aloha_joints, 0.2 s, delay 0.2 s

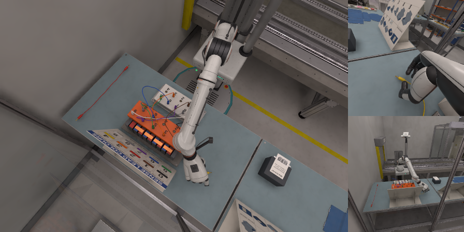R joints -11 53 67 -116 -55 140, 752 303 41, -25 26 -93, 74 67 -1, 13, tips 25 42 155, 25 91 157, 9 62 106, -14 57 94, -30 56 84. Torso joints 525. Base. Camera 943 160 1113, -32 -14 -94, -53 85 5
[-0.192, 0.921, 1.166, -2.022, -0.957, 2.440, 0.10, 0.025, 0.042, 0.155, 0.025, 0.091, 0.157, 0.009, 0.062, 0.106, -0.014, 0.057, 0.094, -0.030, 0.056, 0.084, 0.525, 0.000, 0.000, 0.000]

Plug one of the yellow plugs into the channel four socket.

[-0.215, 0.990, 1.137, -2.012, -0.893, 2.394, 0.10, 0.025, 0.042, 0.154, 0.024, 0.091, 0.157, 0.009, 0.062, 0.106, -0.014, 0.058, 0.094, -0.030, 0.056, 0.084, 0.525, 0.000, 0.000, 0.000]
